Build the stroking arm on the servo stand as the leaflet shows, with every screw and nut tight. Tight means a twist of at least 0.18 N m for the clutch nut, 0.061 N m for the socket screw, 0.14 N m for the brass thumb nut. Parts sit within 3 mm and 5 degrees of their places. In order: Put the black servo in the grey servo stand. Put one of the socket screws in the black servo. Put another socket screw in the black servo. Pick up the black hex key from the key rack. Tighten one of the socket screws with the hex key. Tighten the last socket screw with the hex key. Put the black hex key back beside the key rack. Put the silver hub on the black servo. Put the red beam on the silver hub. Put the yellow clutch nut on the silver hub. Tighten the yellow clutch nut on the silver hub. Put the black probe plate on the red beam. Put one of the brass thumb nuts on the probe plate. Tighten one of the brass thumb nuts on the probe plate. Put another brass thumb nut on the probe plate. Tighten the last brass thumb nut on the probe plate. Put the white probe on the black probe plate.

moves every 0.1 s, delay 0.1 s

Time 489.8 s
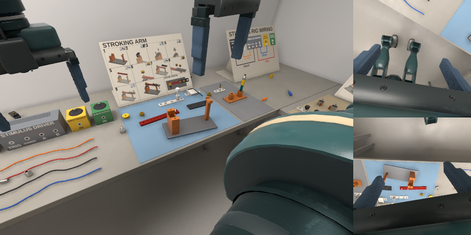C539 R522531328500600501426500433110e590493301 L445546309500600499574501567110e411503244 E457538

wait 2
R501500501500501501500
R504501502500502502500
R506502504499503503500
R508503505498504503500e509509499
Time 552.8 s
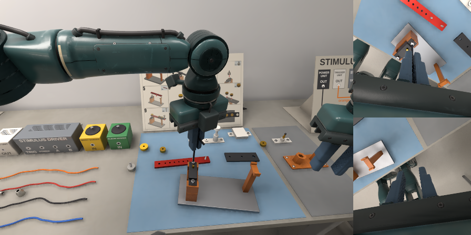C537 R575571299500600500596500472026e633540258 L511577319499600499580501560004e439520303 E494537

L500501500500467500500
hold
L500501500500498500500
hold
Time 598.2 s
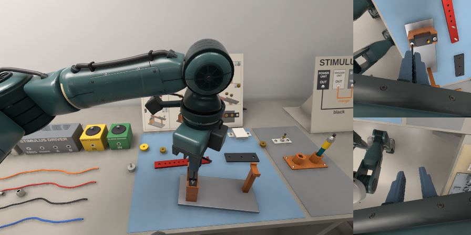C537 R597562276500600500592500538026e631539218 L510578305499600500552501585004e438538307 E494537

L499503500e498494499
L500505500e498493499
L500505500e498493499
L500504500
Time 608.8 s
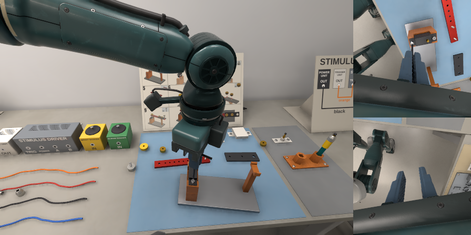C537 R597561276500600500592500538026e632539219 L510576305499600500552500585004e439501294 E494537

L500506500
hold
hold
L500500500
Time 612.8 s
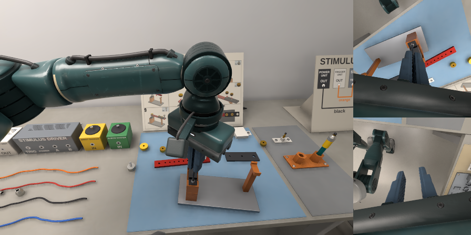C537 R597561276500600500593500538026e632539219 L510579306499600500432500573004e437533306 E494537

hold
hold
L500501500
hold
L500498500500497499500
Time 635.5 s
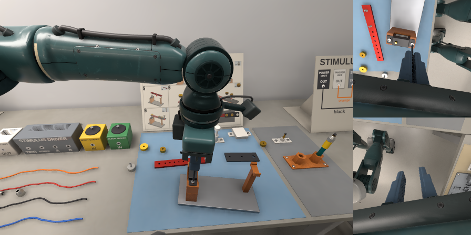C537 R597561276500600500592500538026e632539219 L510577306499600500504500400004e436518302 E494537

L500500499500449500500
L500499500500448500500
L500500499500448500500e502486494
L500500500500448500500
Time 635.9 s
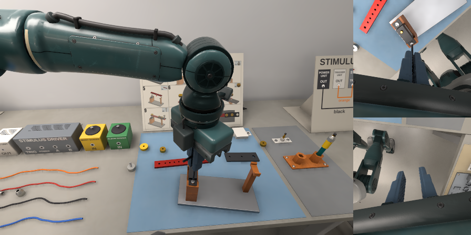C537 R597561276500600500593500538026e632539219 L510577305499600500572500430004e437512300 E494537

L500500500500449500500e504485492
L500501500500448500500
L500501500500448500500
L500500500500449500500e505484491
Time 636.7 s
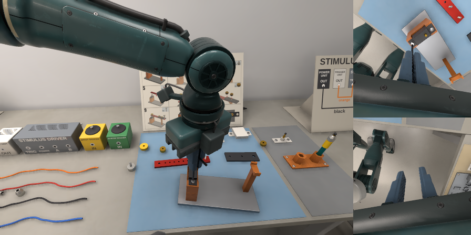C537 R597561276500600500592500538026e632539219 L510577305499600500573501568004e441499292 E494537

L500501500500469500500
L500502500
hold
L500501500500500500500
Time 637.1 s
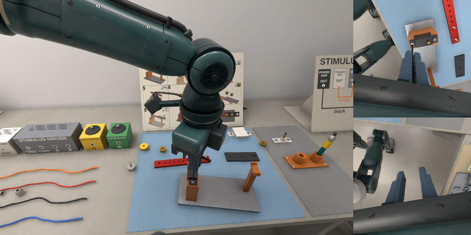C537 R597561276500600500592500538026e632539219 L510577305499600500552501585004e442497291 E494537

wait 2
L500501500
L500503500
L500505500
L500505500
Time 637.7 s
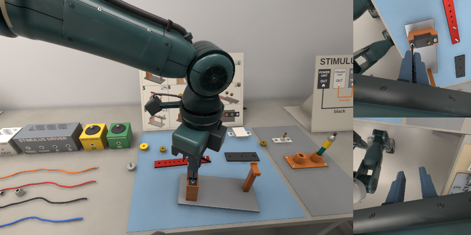C537 R597561276500600500592500538026e632539219 L510579305499600499552501585004e442497291 E494537

L500504500
hold
hold
L500502500500521500500e497505504
L500502500500543500500
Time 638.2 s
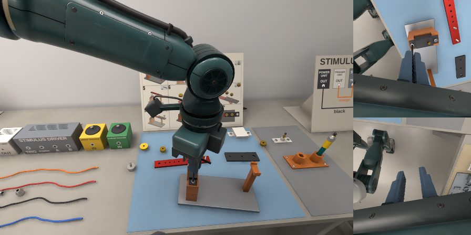C537 R597561276500600500592500538026e632539219 L510579305499600500552501585004e442498291 E494537

L499502500500552500500
L499502500499553500500e492517511
L500502500499553500500
L500502500500553500500
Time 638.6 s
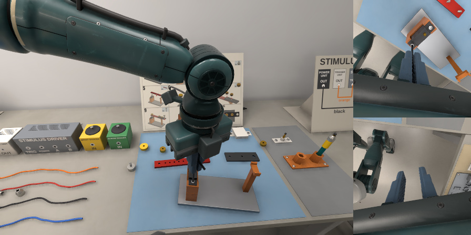C537 R597561276500600500592500538026e632539219 L510579305499600500597501524004e439505296 E494537

L500502500500553500500e495515508
L500502500499553500500
L500502500499553500500
L500502500499553499500e496515507
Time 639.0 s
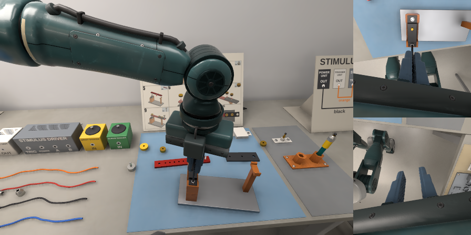C537 R597561276500600500593500538026e632539219 L510579305499600500587501450004e437512300 E494537

L500502500500553499500
L500502500500553500500
L501501500500554500500
L501501500499553500500e499513505
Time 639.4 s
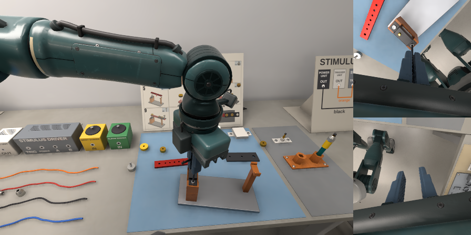C537 R597561276500600500592500538026e632539219 L510580305499600500528501404004e436518302 E494537

L500501500499553499500
L501501500500553499500
L501501500500553499500e499511503
L501501500500553500500
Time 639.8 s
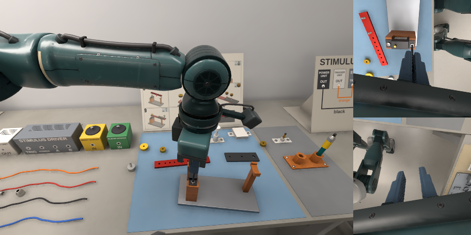C537 R597561276500600500592500538026e632539219 L510580306499600500453500412004e436522304 E494537

L501501500500554500500
L501501500500553499500e499510503
L501501500499553499500
L501501500500550499500
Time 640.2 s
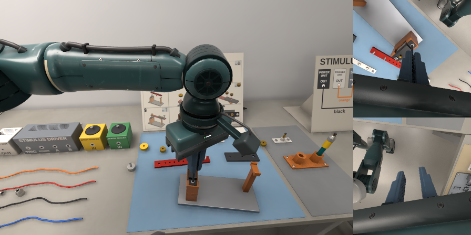C537 R597561276500600500592500538026e632539219 L510580306499600500408499460004e436525304 E494537

L501501499500531500500
L500501499500512500500
hold
hold
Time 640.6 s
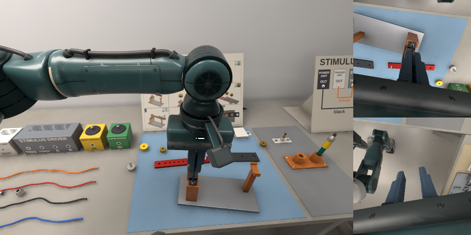C537 R597561276500600500592500538026e632539218 L510580306499600500400499507004e436528305 E494537

L500498500499497500500
L500495500499492500500
L500494500500475500500e500492498
L500496499500458500500e500488497
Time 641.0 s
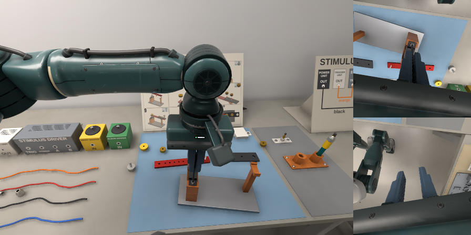C537 R597561276500600500593500538026e632539218 L510579306499600500400499498004e436527305 E494537

L500499500500450500500e499489497
L500499500500449500500
L500499500500448500500e500488496
L500498500500448500500
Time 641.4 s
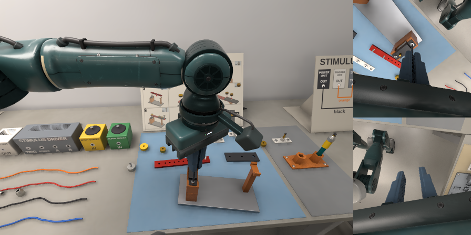C537 R597561276500600500592500538026e632539219 L510578305499600500427499432004e436522303 E494537

L500498500500448500500
L500499500499448500500e500488496
L500500500500449500500
L500499500500449500500
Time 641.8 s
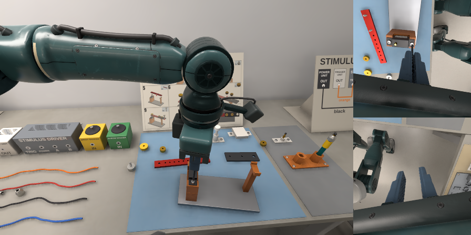C537 R597561276500600500592500538026e632539219 L510577305499600500485500401004e436518302 E494537

L500499500500448500500e501486494
L500500500500448500500
L500500500500449500500
L500500499500449500500e503485493
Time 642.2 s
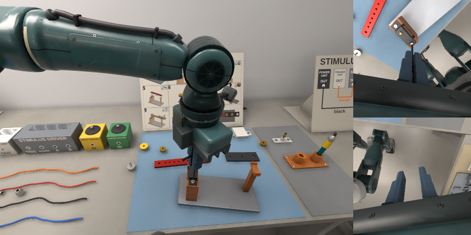C537 R597561276500600500593500538026e632539219 L510577305499600500564501423004e437511299 E494537

L500500500500448500500
L500500500500448500500
L500501500500448500500e504485492
L500501500500448500500
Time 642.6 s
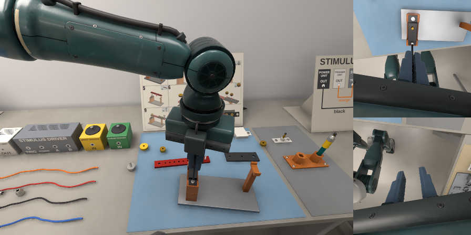C537 R597561276500600500592500538026e632539219 L510577305499600500599501489004e439505296 E494537

L500500500500448500500e506483489
L500500500500448500500
L500500500500449500500
L500501500500452500500e508484489
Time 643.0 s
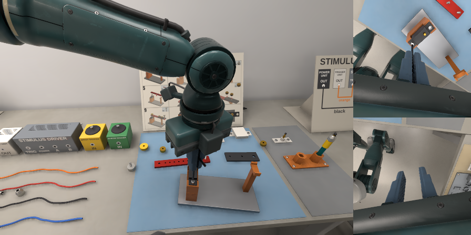C537 R597561276500600500593500538026e632539219 L510577305499600500585501553004e441500293 E494537

L500501500500469500500
L500501500
L500501500
L500501500500500500500
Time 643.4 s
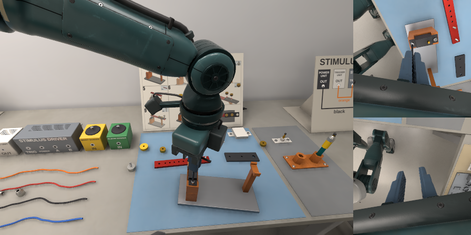C537 R597561276500600500592500538026e632539219 L510578305499600499552501585004e443496290 E494537

hold
L500500500
hold
L500501500
L500503500
L500505500
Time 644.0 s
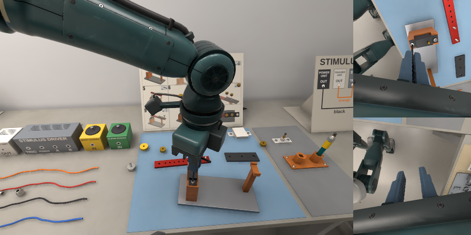C537 R597561276500600500593500538026e632539219 L510578305499600499552501585004e443496290 E494537

L500505500
L500504500
hold
hold
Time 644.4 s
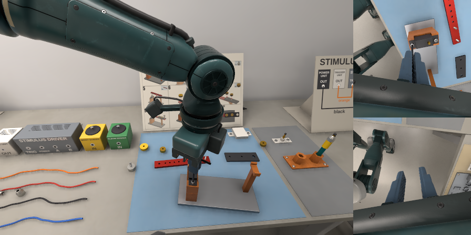C537 R597561276500600500592500538026e632539219 L510580305499600500552501585004e444496290 E494537

L499502500500521500500
L499502500500543500500
L499502500500553500500e491517512
L500502500499553500500
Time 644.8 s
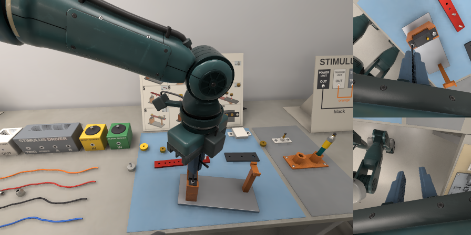C537 R597561276500600500592500538026e632539219 L510580305499600500581501559004e442499292 E494537

L500502500499553500500e494517510
L500502500499554500500
L500502500500554499500
L500502500500553499500e495516508
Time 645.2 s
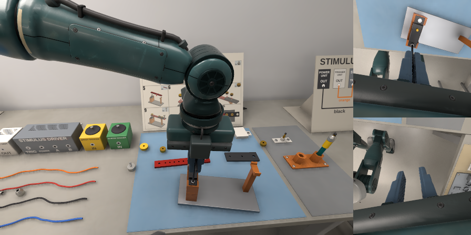C537 R597561276500600500593500538026e632539219 L510579305499600500597501476004e438508298 E494537

L500502500500553500500
L500502501500554500500
L500502501499554500500e497515507
L500502501499554500500
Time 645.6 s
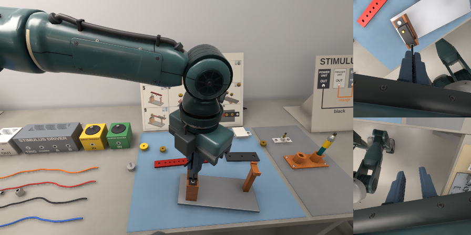C537 R597561276500600500592500538026e632539219 L510579306499600500552500415004e437514301 E494537

L501502500500554500500
L501501500500553499500e498513505
L501501500500553499500
L501501500500554499500
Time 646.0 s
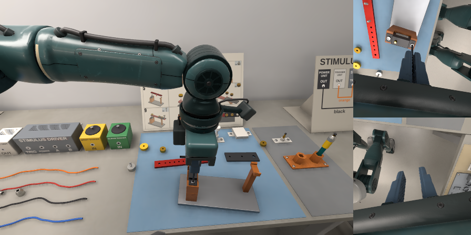C537 R597561276500600500592500538026e632539219 L510580306499600500487499401004e436518302 E494537

L501501500500554499500e499510503
L501501500500553499500
L501501500500553499500
L501501500500553500500
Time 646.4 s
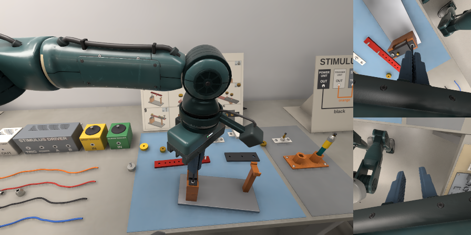C537 R597561276500600500593500538026e632539219 L510580306499600500415499447004e436524304 E494537

L501501500500553500500e500511503
L501501500500553499500
L501501500500554499500e499509502
L501501500500550499500
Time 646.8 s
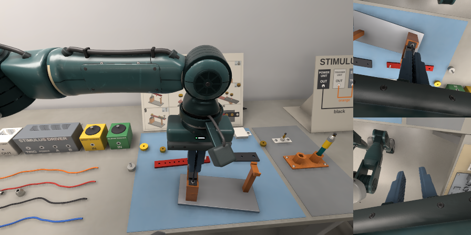C537 R597561276500600500592500538026e632539219 L510580306499600500402499522004e436528305 E494537

L501501500500532500500
hold
hold
hold
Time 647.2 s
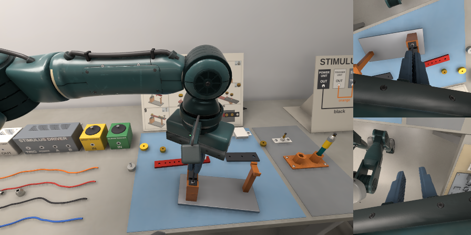C537 R597561276500600500592500538026e632539219 L510580306499600500412499548004e436530305 E494537

L500501500500509500500
L500501500500516500500
L500501500500513500500
hold
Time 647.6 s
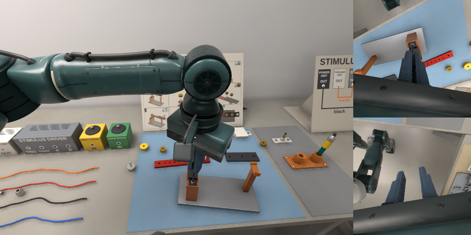C537 R597561276500600500592500538026e632539219 L510580306499600500420499560004e436531306 E494537

hold
L500500500500492500500
L500500500500484500500e500495499
L500499500500484500500
